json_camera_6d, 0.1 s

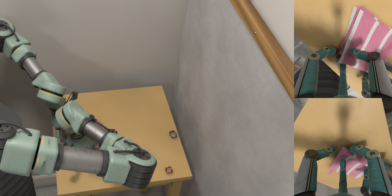R -206 200 1451, 9 61 78, -58 -61 54, 42, tips 0 -29 147, 25 15 146, -25 14 146. L -279 126 1518, 10 61 79, 99 -13 -2, 42, tips 0 29 147, 25 -15 147, -25 -14 147. Camera 1204, 7 -70 -71
{"right": {"position": [-0.206, 0.200, 1.451], "rotation": [-0.808, 0.507, -0.299, -0.581, -0.606, 0.543], "gripper": 0.042, "thumb": [0.000, -0.029, 0.147], "index": [0.025, 0.015, 0.146], "middle": [-0.025, 0.014, 0.146]}, "left": {"position": [-0.279, 0.126, 1.518], "rotation": [-0.091, -0.783, 0.615, 0.991, -0.132, -0.021], "gripper": 0.042, "thumb": [0.000, 0.029, 0.147], "index": [0.025, -0.015, 0.147], "middle": [-0.025, -0.014, 0.147]}}

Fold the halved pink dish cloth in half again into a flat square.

{"right": {"position": [-0.197, 0.195, 1.427], "rotation": [-0.808, 0.507, -0.299, -0.581, -0.606, 0.543], "gripper": 0.042, "thumb": [0.000, -0.029, 0.146], "index": [0.025, 0.015, 0.146], "middle": [-0.025, 0.015, 0.146]}, "left": {"position": [-0.288, 0.101, 1.512], "rotation": [-0.094, -0.774, 0.627, 0.993, -0.119, 0.001], "gripper": 0.042, "thumb": [0.000, 0.029, 0.147], "index": [0.025, -0.014, 0.147], "middle": [-0.026, -0.015, 0.147]}}
